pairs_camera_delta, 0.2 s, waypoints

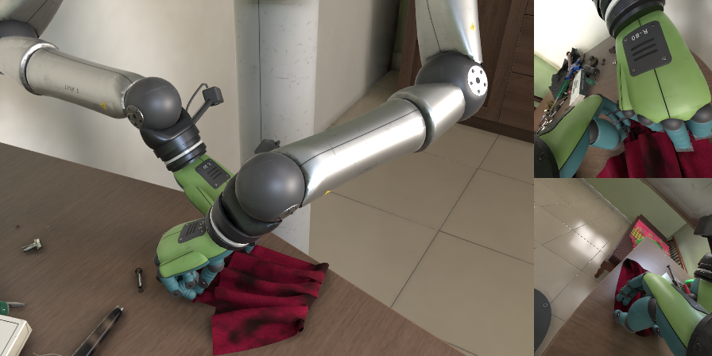R -50 88 849, 2 82 58, 83 31 -46, 15, tips 15 33 124, 24 64 125, 6 63 125, -10 41 65, -21 39 59. L -93 144 774, 2 79 62, 98 9 -15, 0, tips 17 -46 121, 24 -55 124, 6 -52 122, -10 -43 56, -22 -42 51. Camera 577, -1 -82 -58

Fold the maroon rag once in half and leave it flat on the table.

R: position x=-1 y=+2 z=+2 rotation rx=+0.1 ry=-0.1 rz=+0.1 grip=+14 thumb thumb_x=+0 thumb_y=-12 thumb_z=+1 index index_x=+0 index_y=+6 index_z=+1 middle middle_x=+0 middle_y=+4 middle_z=+0 ring ring_x=+0 ring_y=+0 ring_z=+1 little little_x=+0 little_y=+0 little_z=+1 | L: position x=+1 y=+2 z=+1 rotation rx=+0.0 ry=+0.2 rz=-0.1 thumb thumb_x=+1 thumb_y=-12 thumb_z=-5 index index_x=-2 index_y=+8 index_z=-3 middle middle_x=+0 middle_y=+3 middle_z=-1 ring ring_x=+0 ring_y=+1 ring_z=+1 little little_x=+0 little_y=+0 little_z=+0
